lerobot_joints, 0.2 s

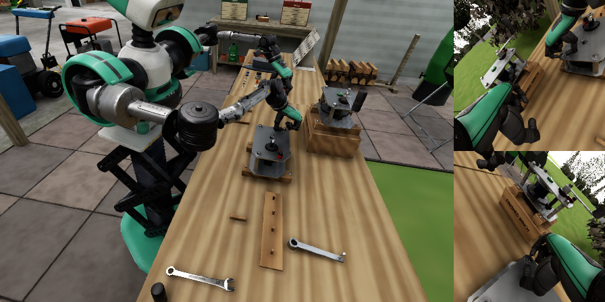R joints 92 5 -88 81 59 -64 47, 522 164 959, 0 0 -100, 82 57 0, 13, tips 18 28 106, 17 67 108, 6 44 75, -10 40 66, -21 39 60. L joints 77 97 -65 118 94 -57 1, 445 375 1023, 0 0 -100, -94 34 0, 21, tips 17 -22 107, 17 -72 108, 6 -44 74, -10 -40 66, -22 -39 59. Torso joints 256. Base. Camera 547 -632 1447, -24 74 -62, 94 35 5
{"right_j1.pos": 91.6, "right_j2.pos": 5.1, "right_j3.pos": -88.0, "right_j4.pos": 80.9, "right_j5.pos": 59.0, "right_j6.pos": -63.8, "right_j7.pos": 46.8, "right_grip.pos": 13, "right_thumb_x.pos": 17.9, "right_thumb_y.pos": 27.5, "right_thumb_z.pos": 106.4, "right_index_x.pos": 17.5, "right_index_y.pos": 67.0, "right_index_z.pos": 107.6, "right_middle_x.pos": 6.3, "right_middle_y.pos": 43.8, "right_middle_z.pos": 74.9, "right_ring_x.pos": -9.8, "right_ring_y.pos": 40.4, "right_ring_z.pos": 66.3, "right_little_x.pos": -21.5, "right_little_y.pos": 39.4, "right_little_z.pos": 60.2, "left_j1.pos": 77.5, "left_j2.pos": 97.4, "left_j3.pos": -65.1, "left_j4.pos": 117.6, "left_j5.pos": 94.3, "left_j6.pos": -57.1, "left_j7.pos": 1.0, "left_grip.pos": 22, "left_thumb_x.pos": 17.2, "left_thumb_y.pos": -21.9, "left_thumb_z.pos": 106.9, "left_index_x.pos": 16.7, "left_index_y.pos": -72.2, "left_index_z.pos": 107.7, "left_middle_x.pos": 6.5, "left_middle_y.pos": -43.7, "left_middle_z.pos": 73.8, "left_ring_x.pos": -10.1, "left_ring_y.pos": -39.7, "left_ring_z.pos": 65.8, "left_little_x.pos": -21.6, "left_little_y.pos": -39.4, "left_little_z.pos": 59.4, "t1.pos": 256.4, "forward.pos": 0.0, "left.pos": 0.0, "turn_left.pos": 0.0}

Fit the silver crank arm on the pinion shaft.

{"right_j1.pos": 92.0, "right_j2.pos": 5.1, "right_j3.pos": -87.7, "right_j4.pos": 80.9, "right_j5.pos": 59.4, "right_j6.pos": -64.2, "right_j7.pos": 46.5, "right_grip.pos": 6, "right_thumb_x.pos": 17.3, "right_thumb_y.pos": 32.6, "right_thumb_z.pos": 106.3, "right_index_x.pos": 17.7, "right_index_y.pos": 61.9, "right_index_z.pos": 107.6, "right_middle_x.pos": 6.3, "right_middle_y.pos": 43.3, "right_middle_z.pos": 74.7, "right_ring_x.pos": -9.9, "right_ring_y.pos": 40.3, "right_ring_z.pos": 66.2, "right_little_x.pos": -21.4, "right_little_y.pos": 39.3, "right_little_z.pos": 60.1, "left_j1.pos": 77.5, "left_j2.pos": 97.4, "left_j3.pos": -65.1, "left_j4.pos": 117.6, "left_j5.pos": 94.3, "left_j6.pos": -57.1, "left_j7.pos": 0.9, "left_grip.pos": 22, "left_thumb_x.pos": 17.1, "left_thumb_y.pos": -21.8, "left_thumb_z.pos": 106.8, "left_index_x.pos": 16.3, "left_index_y.pos": -71.5, "left_index_z.pos": 107.7, "left_middle_x.pos": 6.5, "left_middle_y.pos": -43.6, "left_middle_z.pos": 73.7, "left_ring_x.pos": -10.1, "left_ring_y.pos": -39.6, "left_ring_z.pos": 66.2, "left_little_x.pos": -21.4, "left_little_y.pos": -39.4, "left_little_z.pos": 58.6, "t1.pos": 256.4, "forward.pos": 0.0, "left.pos": -0.1, "turn_left.pos": 0.0}
